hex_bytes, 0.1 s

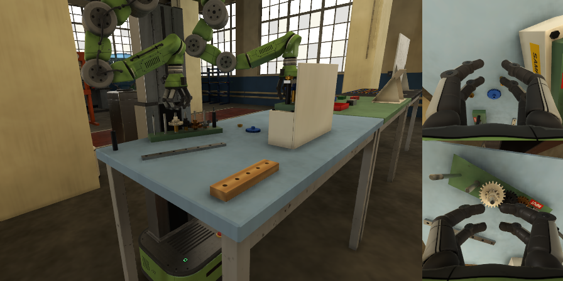R -145 136 984, 0 100 0, 61 0 80, 22, tips 18 -19 131, 18 19 130, -18 19 130, -18 -19 130. L 372 113 1150, 0 100 0, 39 0 -92, 30, tips 18 23 147, 18 -23 147, -18 -23 147, -18 23 147. Base. Camera 1118, -1 27 96, 100 3 0

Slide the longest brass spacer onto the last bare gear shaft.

7E98017FF7FF807800D2E800800800800800800800800800800800800807811807800800800C3680080080080080080080080080080080080079E800800
